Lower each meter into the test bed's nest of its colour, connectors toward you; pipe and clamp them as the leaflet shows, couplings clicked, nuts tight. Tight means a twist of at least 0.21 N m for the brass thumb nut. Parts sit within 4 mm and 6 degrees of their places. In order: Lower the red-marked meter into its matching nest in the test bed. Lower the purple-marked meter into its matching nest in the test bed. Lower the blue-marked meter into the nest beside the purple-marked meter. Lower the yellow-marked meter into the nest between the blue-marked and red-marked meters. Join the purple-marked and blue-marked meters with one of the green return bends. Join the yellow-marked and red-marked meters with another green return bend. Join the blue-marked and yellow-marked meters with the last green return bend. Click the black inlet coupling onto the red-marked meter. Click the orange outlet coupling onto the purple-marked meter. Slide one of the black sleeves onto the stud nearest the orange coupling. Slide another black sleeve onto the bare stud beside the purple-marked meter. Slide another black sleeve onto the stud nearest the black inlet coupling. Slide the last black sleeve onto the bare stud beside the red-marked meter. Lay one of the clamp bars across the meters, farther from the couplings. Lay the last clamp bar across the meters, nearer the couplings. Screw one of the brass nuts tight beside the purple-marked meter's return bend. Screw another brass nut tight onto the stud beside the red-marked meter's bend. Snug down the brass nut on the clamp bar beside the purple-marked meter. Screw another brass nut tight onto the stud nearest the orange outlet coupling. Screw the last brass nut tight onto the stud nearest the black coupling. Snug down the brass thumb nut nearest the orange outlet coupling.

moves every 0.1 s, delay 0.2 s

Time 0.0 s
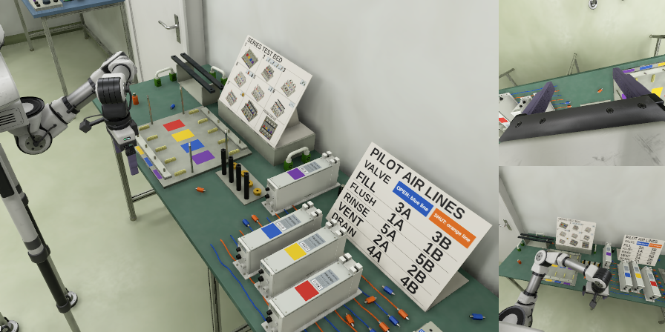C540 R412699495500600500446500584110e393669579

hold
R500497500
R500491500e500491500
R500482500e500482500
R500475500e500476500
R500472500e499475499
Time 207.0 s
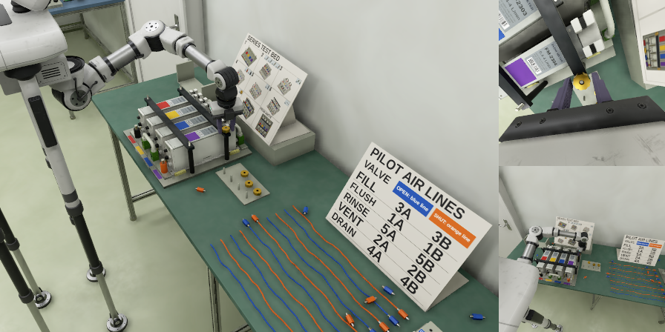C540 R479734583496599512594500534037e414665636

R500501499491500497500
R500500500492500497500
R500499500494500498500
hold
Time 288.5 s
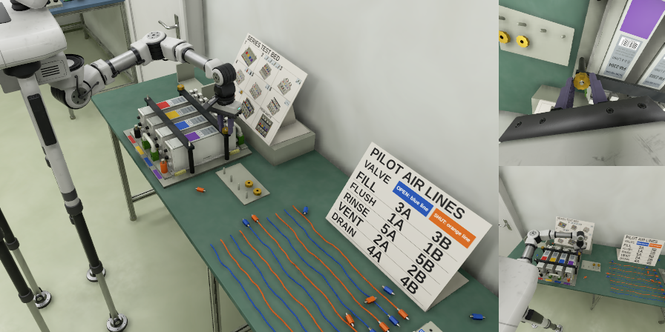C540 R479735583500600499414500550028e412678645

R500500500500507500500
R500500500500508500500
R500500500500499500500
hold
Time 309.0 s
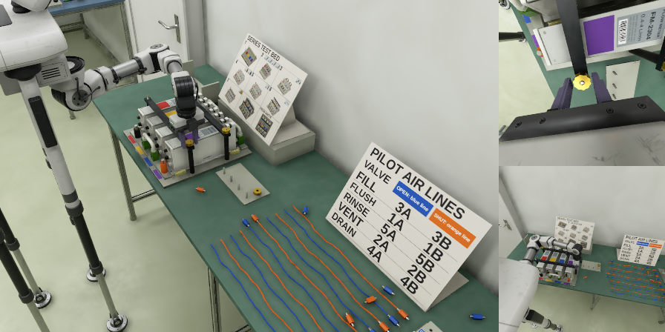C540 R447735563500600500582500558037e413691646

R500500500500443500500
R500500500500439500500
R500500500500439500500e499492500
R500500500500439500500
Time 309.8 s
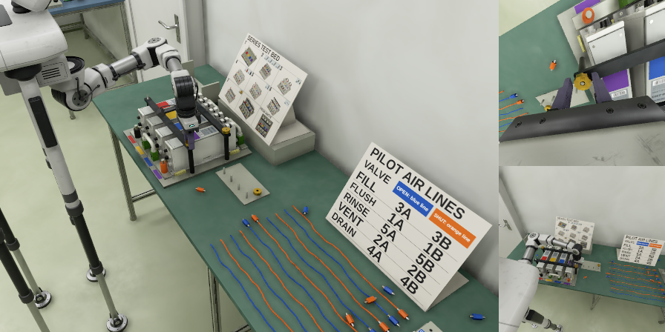C540 R447734563500600500451500587037e412684646

R500500500500439500500e498492501
R500500500500439500500
R500500500499439500500
R500500500499439500500
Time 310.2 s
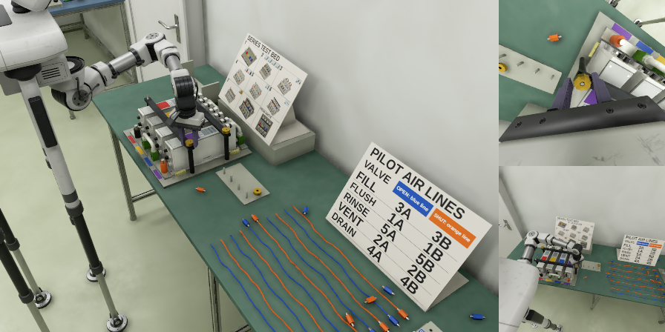C540 R447734563500600500402500518037e411680646

R499500500500439500500
R500500500500438500500
R500500500500438500500
R500500500500439500500
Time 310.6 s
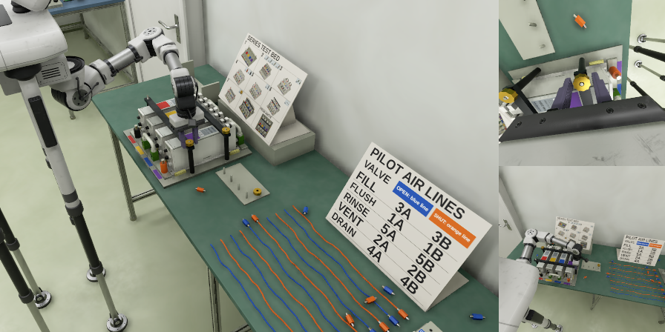C540 R447735563500600500423500437037e410675646

R500500500500439500500
R500500500500439500500
R500499500500439500500e499497500
R500500500500439500500e500503502
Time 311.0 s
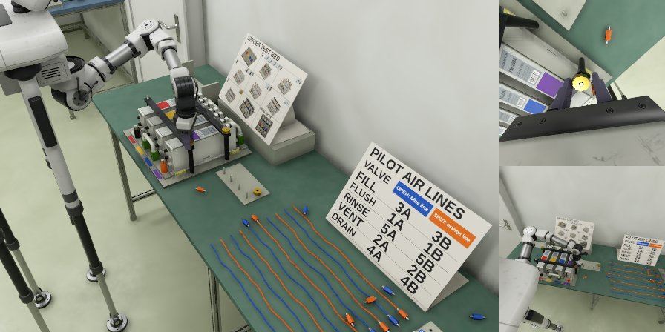C540 R447735563500600500499500400037e409667644

R500500500499439500500e499500501
R500500501500439500500e500502501
R500500500500439500500
R500500500500440500500e498491497
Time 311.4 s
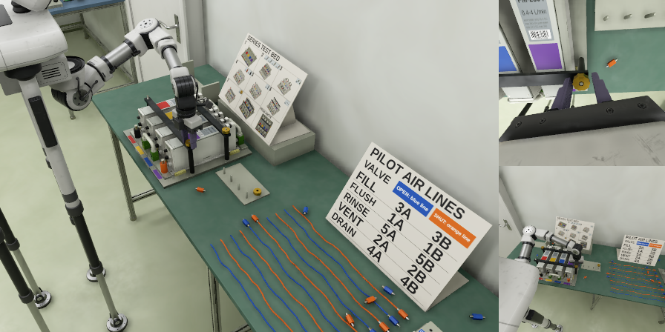C540 R447734563500600500576500434037e408666644

R500500500500458500500
R500500500500481500500
hold
hold
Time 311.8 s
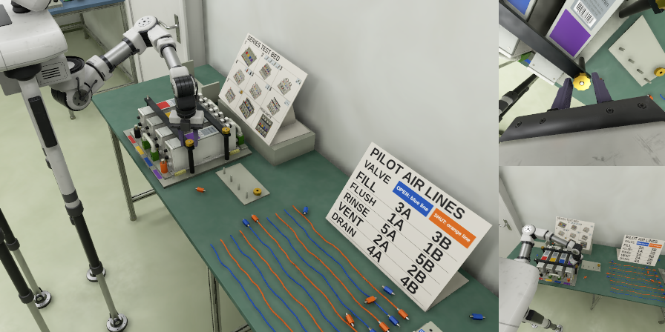C540 R447735563500600500600500499037e407663644

R500500500500501500463
hold
hold
hold
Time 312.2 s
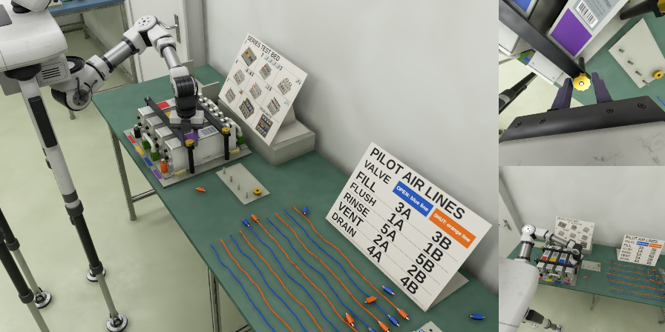C540 R447735563500600500600500499037e407663644

hold
hold
R500499500500501500500
R500499500500519500500
R500499500500543500500
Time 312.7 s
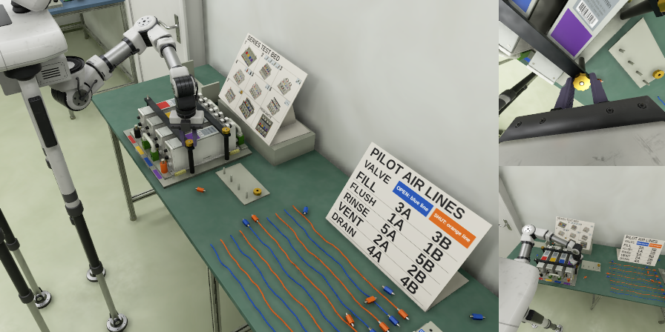C540 R447735563500600500600500498029e407663644

R500499500500557500500
R500499500500561500500
R501499500500561500500e505519503
R501499500500561500500
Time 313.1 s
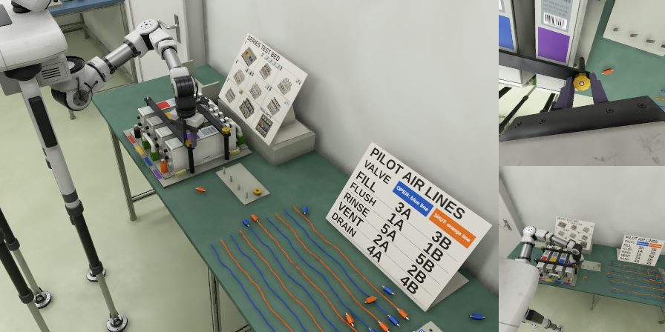C540 R447735563500600500582500442029e408667645

R501499500500561499500
R501499499500561499500
R501499499500561500500
R501499499500562500500e503516502
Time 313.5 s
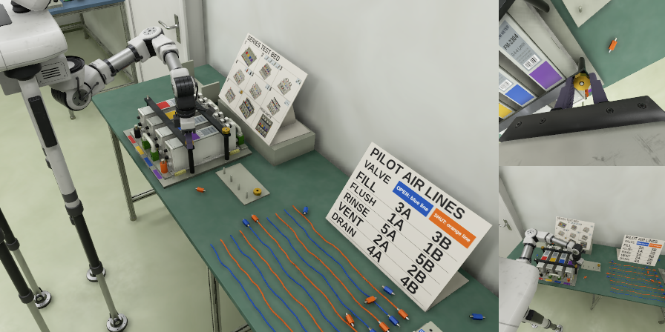C540 R447735563500600500509500400029e410674646

R501499499500562500500
R501499499500561500500
R501499499500561500500
R501499499500561500500
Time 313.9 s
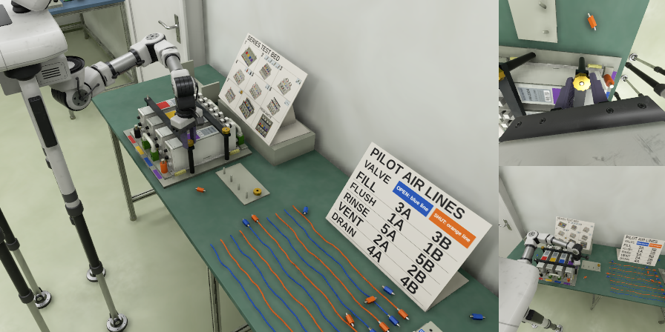C540 R447735563500600500429500429029e411680646

R500499499500562500500
R500499498499562500500
R500499498500561500500e503514499
R500499498500561500500
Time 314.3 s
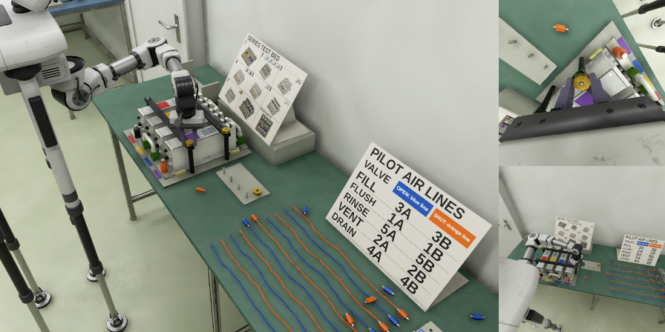C540 R447735563500600500400500509029e412684646

R500499499500561500500
R500499499500562500500
R500499499500562500500e500499500
R500499499500561500500e499491500
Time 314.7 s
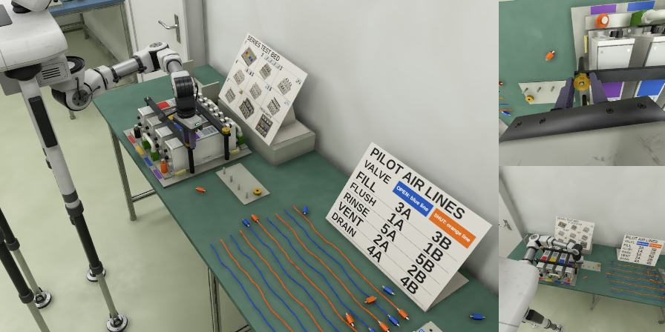C540 R447735563500600500442500581029e413689646

R500499499500561500500
R500499499500561500500
R500499499500562500500
R500499499500560500500
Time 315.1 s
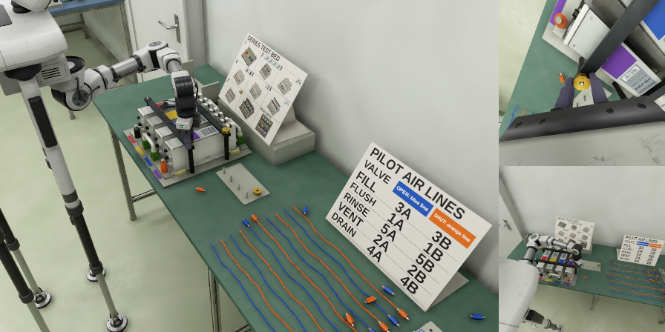C540 R447735563501600500525500597029e412688646

R500498499500542500500
R500498499500519500500
hold
hold
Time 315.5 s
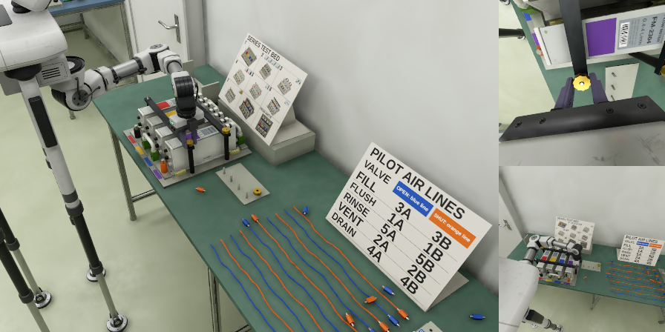C540 R447735563500600500581500558029e413691646

R500498499500499500510
R500498499500499500508
hold
hold
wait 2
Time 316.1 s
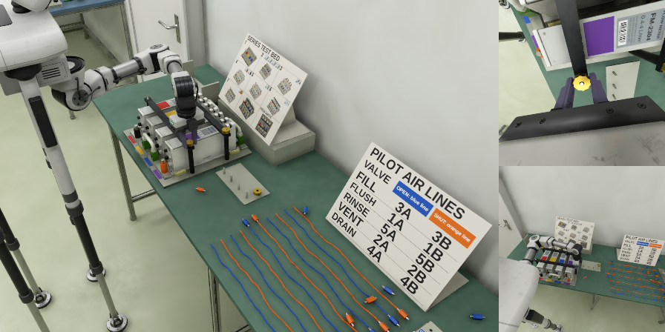C540 R447735563500600500582500557029e413691646

R500501501500498500500
R500501501500480500500
R500500500500458500500
R500500500500443500500
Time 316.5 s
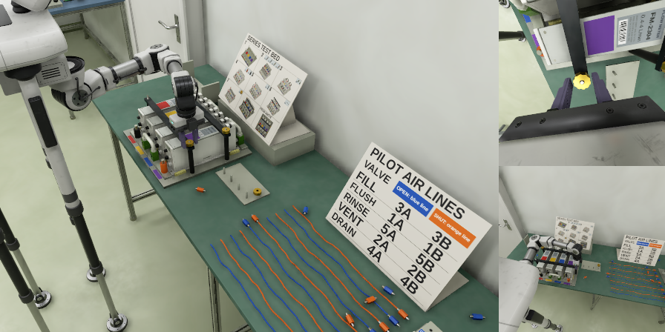C540 R447734563500600499581500558037e413691646

R500500500500439500500
R500500500500439501500
R500500500500439501500
R500500500500439500500e498493502
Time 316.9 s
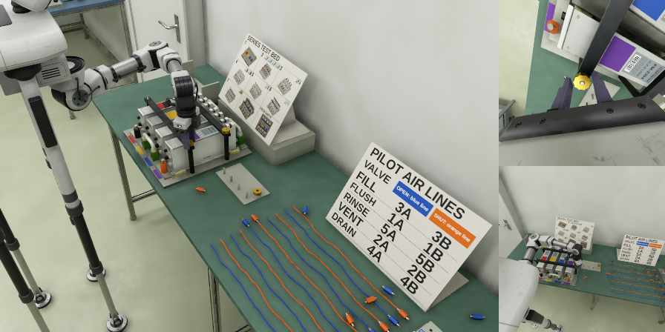C540 R447735563501600500513500599037e412686646

R500500500500439500500
R500500500499439500500
R500500500500438500500
R499500500500438500500
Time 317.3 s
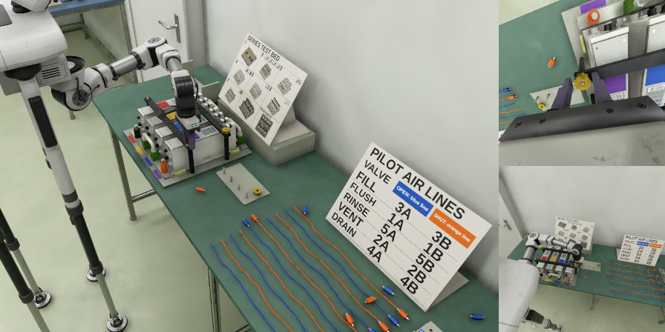C540 R447735563500600500442500581037e412684646

R500499500500439500500
R500500500500439500500
R500500500500439500500
R500500500500439500500
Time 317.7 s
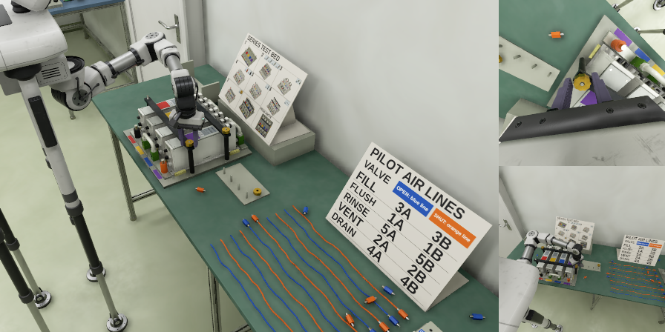C540 R447735563500600500400500507037e411678646

R500499500500439499500e497488499
R500500500500439499500
R500500500499439500500
R500500501499439500500
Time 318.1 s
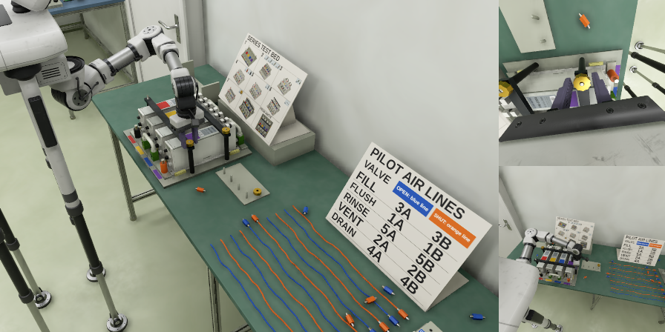C540 R447734563500600500430500428037e410673645

R500500501500439500500
R500500500500439500500e499494498
R500500499500439500500e501501500
R500500500500439500500e500500500
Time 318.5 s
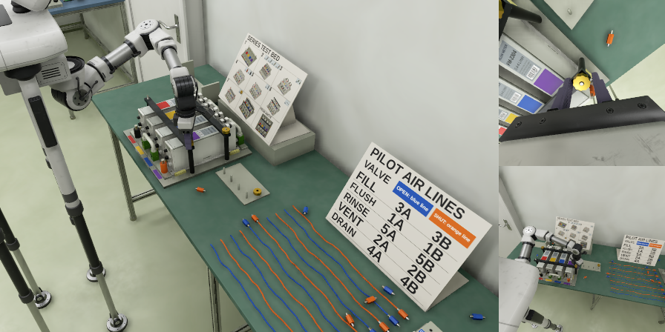C540 R447735563500600500509500400037e408666644

R500500500500439500500e501503500
R500500500500438500500
R500500500500440500500
R500500500500458500500e497490499
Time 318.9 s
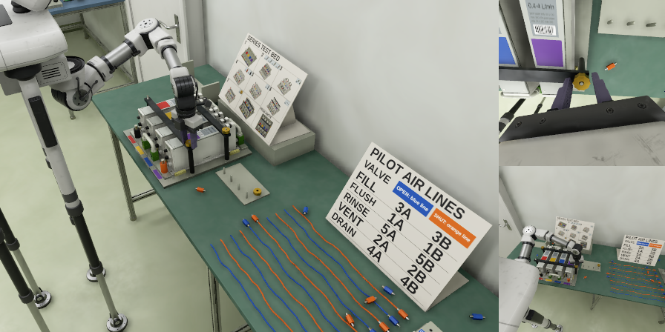C540 R447735563500600500582500443037e408666644

R500499500500482500500
R501500500500496500500
R500500500
hold
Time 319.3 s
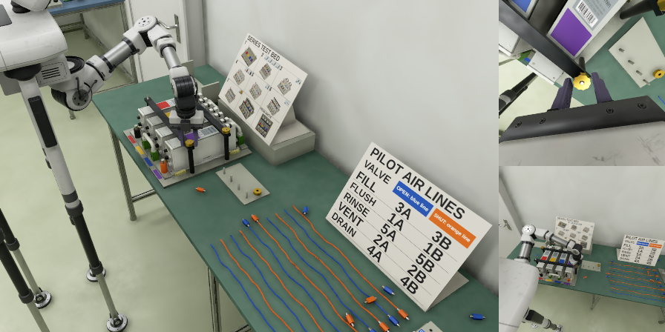C540 R447735563500600500600500499037e408664644

hold
hold
R501500500500500500463
hold
R500500500
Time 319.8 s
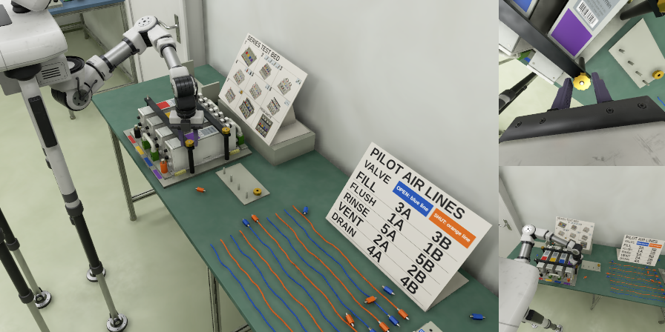C540 R447735563500600500600500499037e408663643

hold
hold
hold
R500500500500509500500
R500500500500531500500
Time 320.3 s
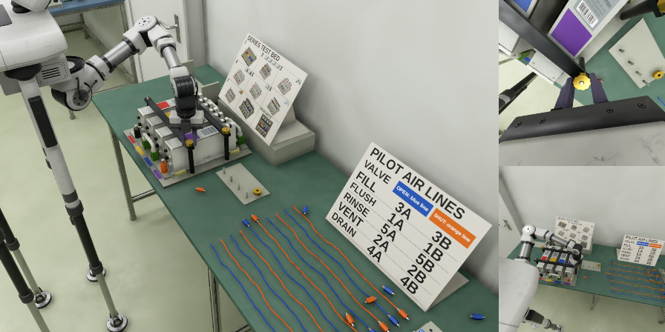C540 R447735563500600500600500499029e408663643

R500500500500551500500
R500500500500560500500
R501500500500561500500
R501500500500561500500
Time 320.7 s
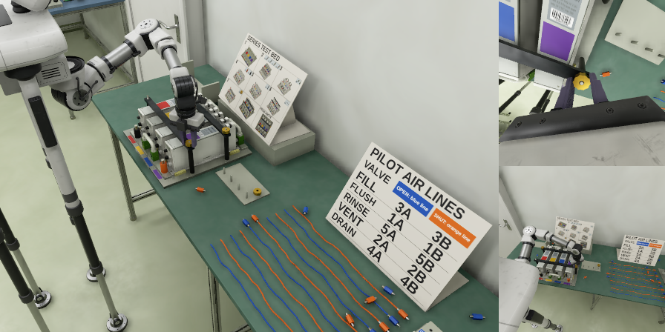C540 R447735563500600500587500452029e408666644

R501500500500561500500e504519503
R501500500500562500500
R501500499500562500500
R501500499500561500500
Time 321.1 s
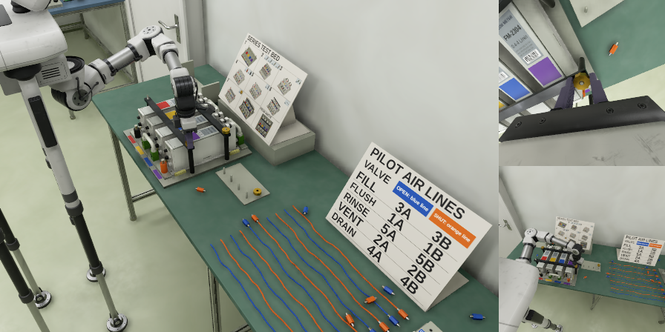C540 R447735563500600500519500402029e410673646

R501500499500561500500
R501500499500561500500
R501500499500561500500e503516501
R501500499500561500500
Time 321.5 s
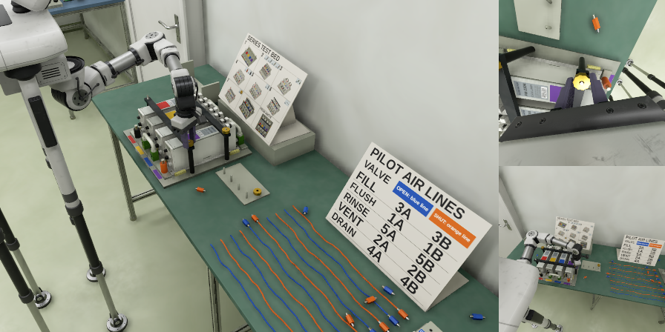C540 R447735563500600500437500422029e411679646

R501499498500562500500
R501499498500562500500
R500499498500561500500
R500499498500561500500
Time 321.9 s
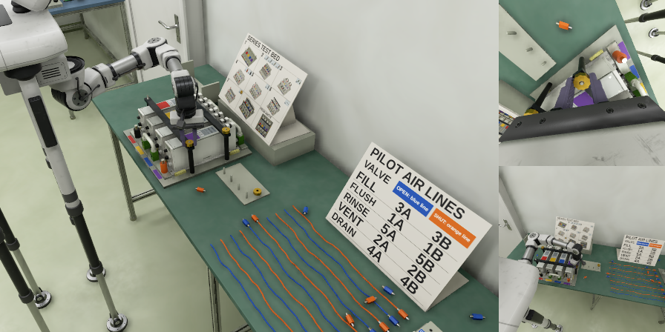C540 R447735563500600500400500498029e412684646

R500499498499562500500
R500499498499562500500
R500499498500561500500
R500499499500561500500e499495501
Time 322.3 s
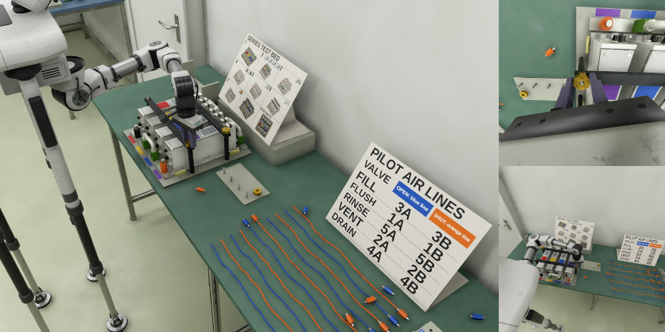C540 R447735563500600500434500575029e412688646

R500499499500561500500
R499499499500562500500
R499499499500562500500
R499499499500561500500
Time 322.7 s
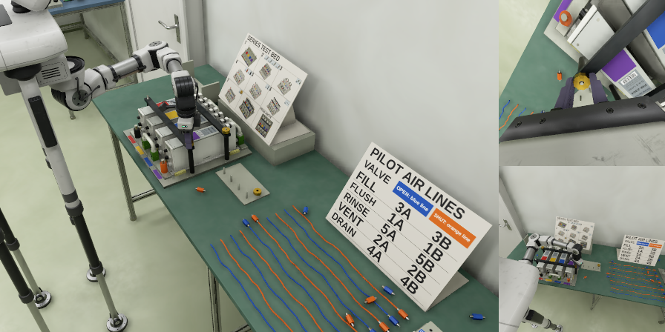C540 R447735563500600500514500599029e412688646

R500499499500552500500
R500499499500530500500
hold
hold
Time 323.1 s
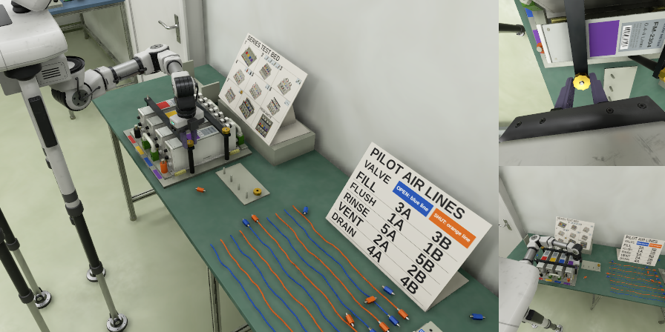C540 R447735563500600500580500560029e413691646

R500499500500500500510
R500499500500500500508
hold
hold
R500499500500499500500
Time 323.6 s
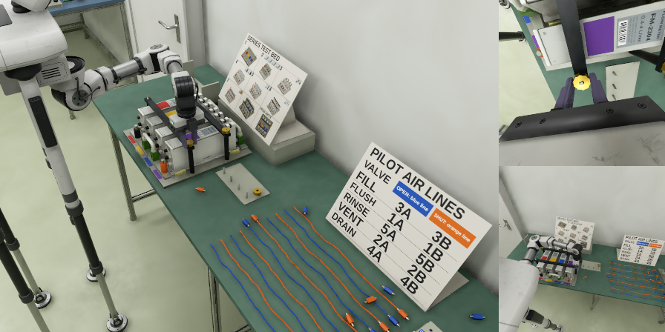C540 R447735563500600500582500558030e413691646

R500500500500483500500
R500500500500461500500
R499500500500448500500
R500500500500445500500
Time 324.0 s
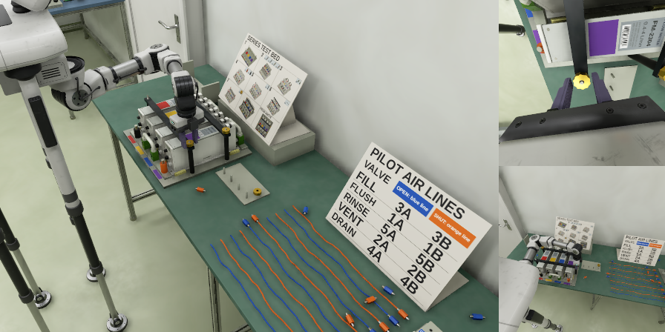C540 R447734563500600500571500570037e413691646

R500500500500445500500
R500500500500445500500
R500500500500445500500
R500500500499445500500
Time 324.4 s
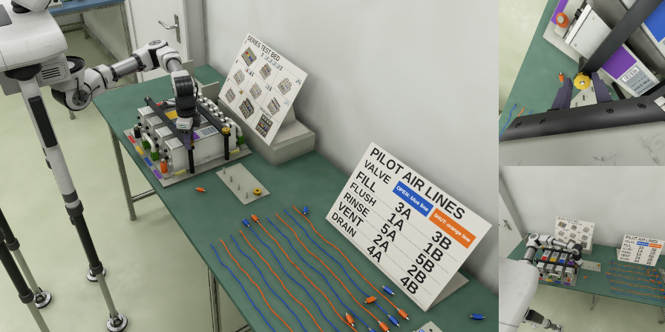C540 R447734563500600500502500600037e412687646

R500500500499445500500e498494501
R500500500500445500500
R500500500500445500500
R500500500500445500500
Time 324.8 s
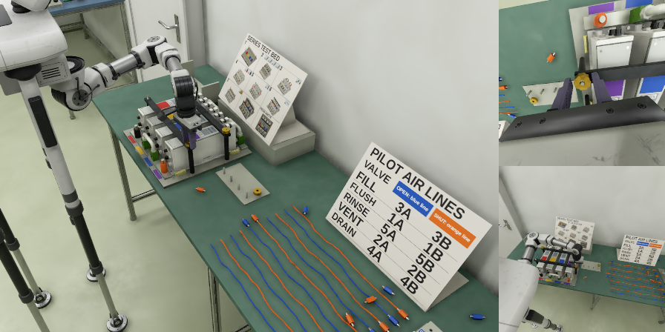C540 R447734563500600500431500572037e412683646

R500500500499444500500
R500500500499444500500
R500500500500445500500
R500500500500447500500
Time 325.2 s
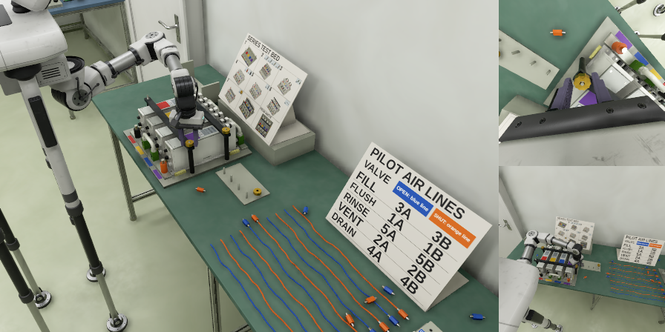C540 R447735563500600500400500501037e411679646

R500500500500463500500
R500500500500483500500
hold
R500500500
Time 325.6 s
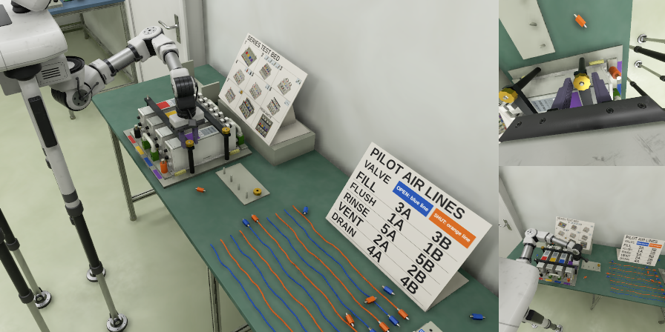C540 R447735563500600500418500443037e410674645

R500500500500501500463
hold
hold
hold
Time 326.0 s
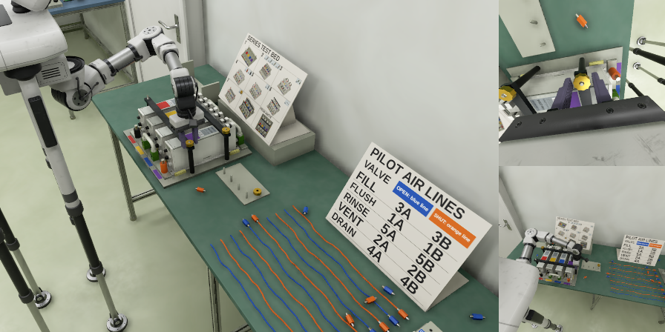C540 R447735563500600500418500442037e410673645

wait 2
R500500500500501500500
R500500500500519500500
R500500500500542500500e502514503
R500500500500557500500
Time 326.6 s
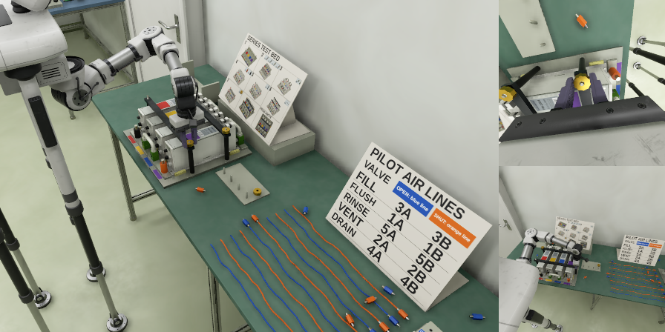C540 R447735563500600500418500443029e410674645

R500500500500561500500
R500500500500561500500
R500500500500561500500
R500500500500561500500
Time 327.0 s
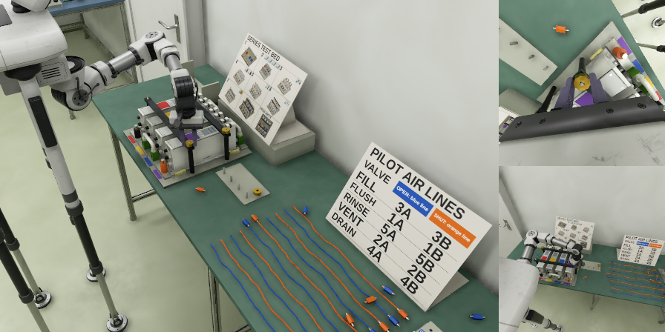C540 R447735563500600500400500510029e411679646

R501500500500561500500
R501500500500561500500
R501500500500561500500
R501500499500561500500e503511498
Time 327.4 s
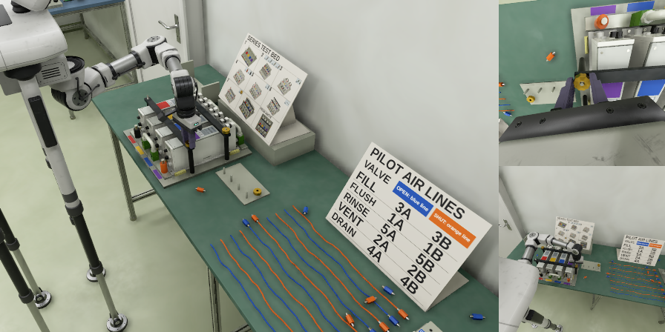C540 R447735563500600500443500582029e412684646

R501500499500561500500
R501500499500561500500
R501500499500560499500
R501500499500542499500
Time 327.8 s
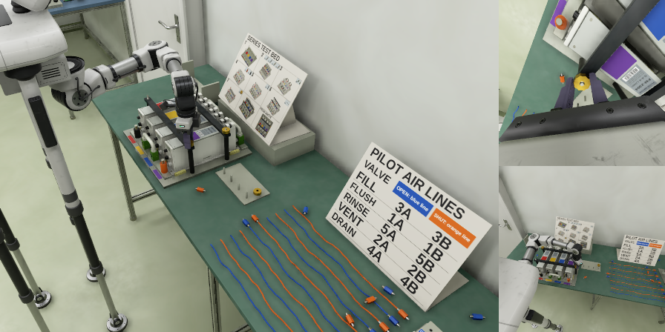C540 R447735563500600500525500597029e412688646

R501500498500519499500
hold
hold
R500500500500500500500
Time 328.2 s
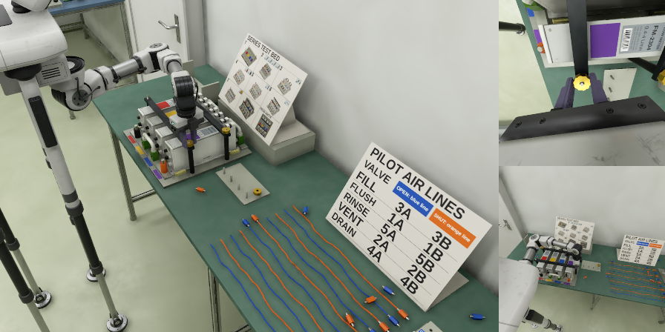C540 R447735563500600500575500566029e413690646

hold
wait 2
R500500499500500500513
hold
hold
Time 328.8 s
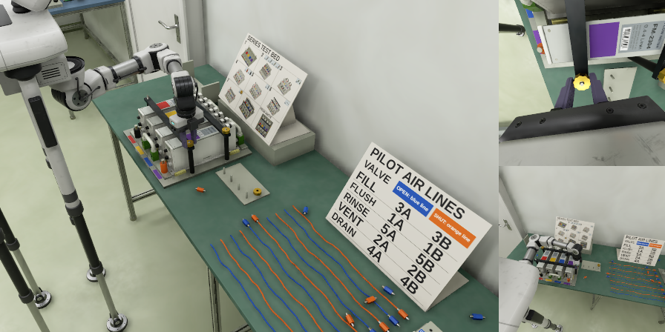C540 R447735563500600500576500565029e413690646

hold
hold
R500493500
R501482499500499500500
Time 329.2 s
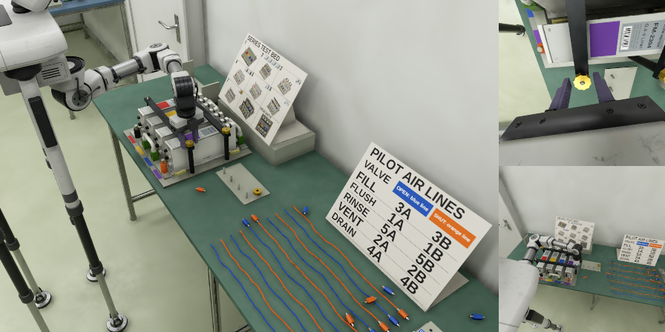C540 R447735563500600500576500565042e413690646

R504475498500497500500
R507475496500494500500
R517484492500487500500
R528497488500478500500
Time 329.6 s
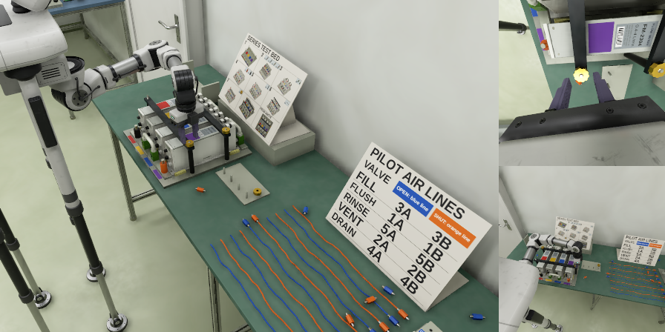C540 R448727563500600500574500568042e413687645

R539510483500469500500
R546517479500463500500
R549520478500460500500
R551521477500460499500
